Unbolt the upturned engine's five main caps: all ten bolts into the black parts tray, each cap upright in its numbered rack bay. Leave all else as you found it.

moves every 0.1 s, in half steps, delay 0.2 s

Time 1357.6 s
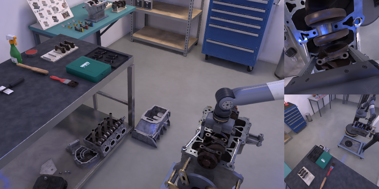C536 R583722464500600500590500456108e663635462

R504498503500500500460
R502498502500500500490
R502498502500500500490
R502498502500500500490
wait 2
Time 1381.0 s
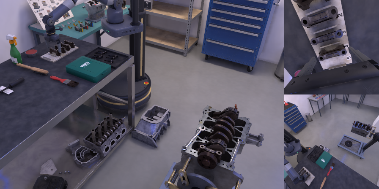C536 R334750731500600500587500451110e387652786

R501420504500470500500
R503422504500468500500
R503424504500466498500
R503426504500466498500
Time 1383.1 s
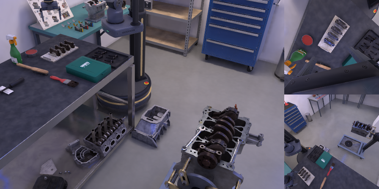C536 R340696737500600500594500534110e399631798

B452496491
B445495490
B439495489
B437495489
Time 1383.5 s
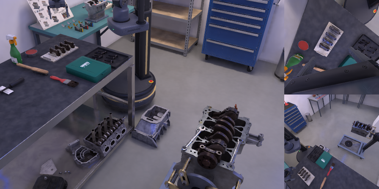C536 R353695752500600500595500531110e414630811

B438496489
B444496490
B451496491
B461497493
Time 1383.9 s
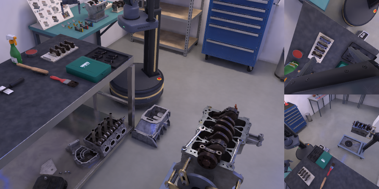C536 R372695770500600500596500528110e434631827

B472498495
B486499498
B493501499
B488506497
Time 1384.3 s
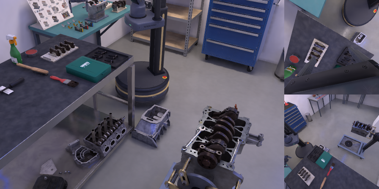C536 R381695779500600500596500527110e444631835

B476511494
B464517492
B454521490
B447525489
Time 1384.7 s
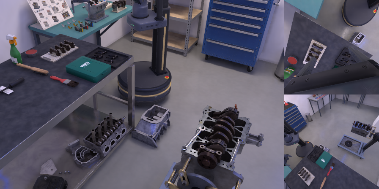C536 R389695781500600500597500525110e454630836

B445526488
B444527487
B446526488
B452523490
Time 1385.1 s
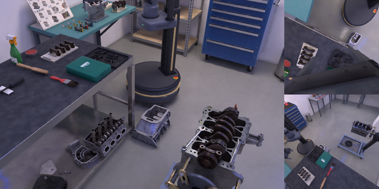C536 R412695786500600500598500522110e478631839

B458520491
B468515493
B480509495
B492504498
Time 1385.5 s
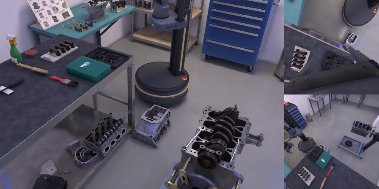C536 R431695789500600500598500519110e497631840

B496505499
B492511498
B484520495
B477528493
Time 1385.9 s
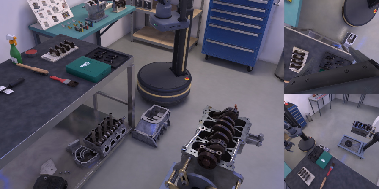C536 R432696788500600500598500518110e501631839

B473534492
B469540491
B465545490
B460549488
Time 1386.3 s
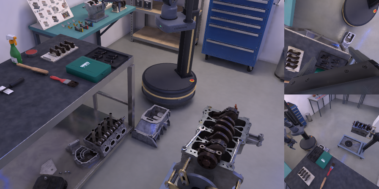C536 R446695782500600500599500516110e516631831

B459551488
B458554487
B458554487
B457554487
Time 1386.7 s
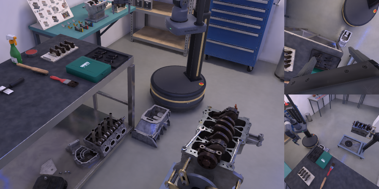C536 R470695771500600500599500512110e538631819

B459551488
B462547489
B466543490
B470538491
